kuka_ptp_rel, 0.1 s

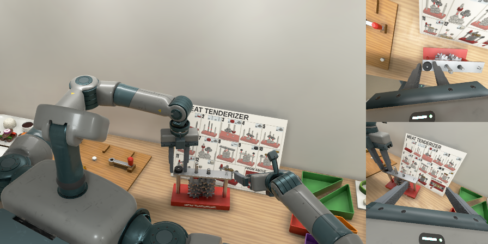R joints 96 77 -99 128 -111 32 -156, 608 -274 228, 65 53 -54, 63 -78 0, 128. L joints 94 18 -92 98 -86 89 -65, 580 11 148, 0 0 -100, 57 -82 -1, 38. Torso joints 730. Base. Camera -460 -565 1169, 73 39 -57, 49 -87 2

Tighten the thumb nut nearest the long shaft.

L: PTP_REL {A1 0.05, A2 0.22, A3 -0.05, A4 0.25, A5 -0.03, A6 -0.28, A7 9.94}
